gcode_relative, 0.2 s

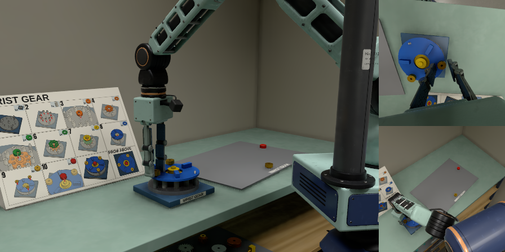R 275 462 90, -1 0 -100, -82 58 0, 38. Base. Camera -691 492 386, 97 -12 -19, -12 -99 0

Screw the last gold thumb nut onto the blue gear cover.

G91 G1 X0.0 Y-0.1 Z3.2 A0.0 B0.0 C3.3 S37.7
